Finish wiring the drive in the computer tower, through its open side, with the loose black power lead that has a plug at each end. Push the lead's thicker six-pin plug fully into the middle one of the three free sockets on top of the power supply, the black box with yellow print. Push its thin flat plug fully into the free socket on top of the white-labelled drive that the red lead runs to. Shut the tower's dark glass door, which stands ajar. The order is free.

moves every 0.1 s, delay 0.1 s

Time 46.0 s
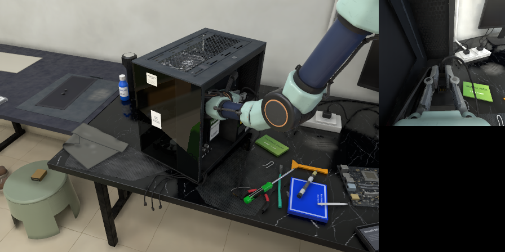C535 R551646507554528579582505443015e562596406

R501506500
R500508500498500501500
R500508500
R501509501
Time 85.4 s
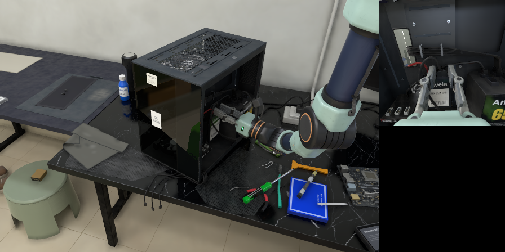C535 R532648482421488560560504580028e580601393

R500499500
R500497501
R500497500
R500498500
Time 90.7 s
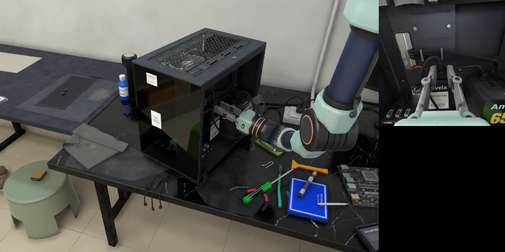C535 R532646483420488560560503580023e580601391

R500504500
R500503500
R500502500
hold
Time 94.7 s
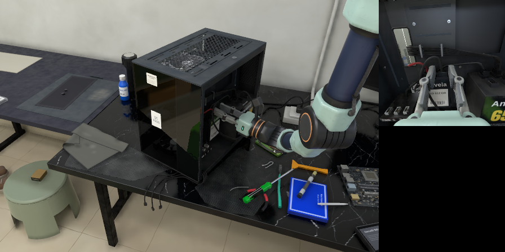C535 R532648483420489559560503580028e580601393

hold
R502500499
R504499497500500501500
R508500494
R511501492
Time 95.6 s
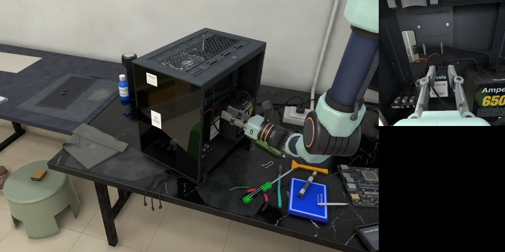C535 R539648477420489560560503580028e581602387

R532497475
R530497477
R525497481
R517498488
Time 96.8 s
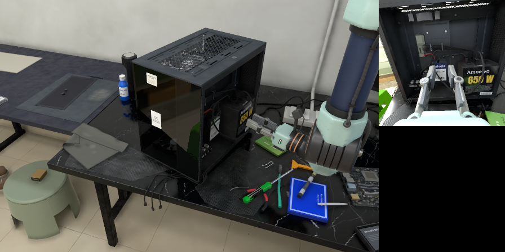C535 R557646463421489560560503580028e578602377

hold
hold
hold
hold
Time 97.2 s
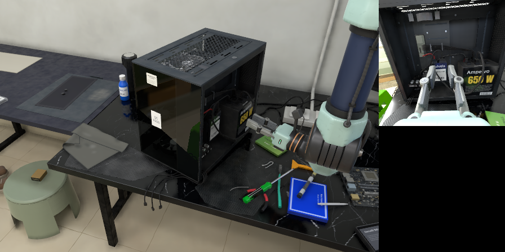C535 R557646463420488560560503580028e578602378

done
